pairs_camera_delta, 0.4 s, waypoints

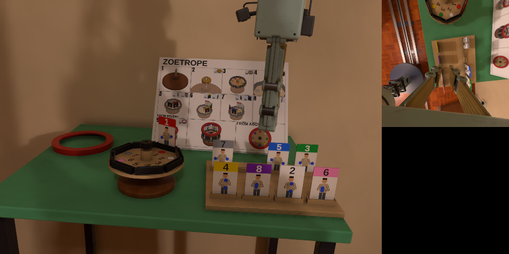R 163 -20 696, -5 95 31, 32 -28 90, 24. Camera 377, 3 -95 -30

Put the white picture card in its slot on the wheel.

position x=+50 y=+37 z=-17 rotation rx=-0.4 ry=-8.5 rz=-3.5
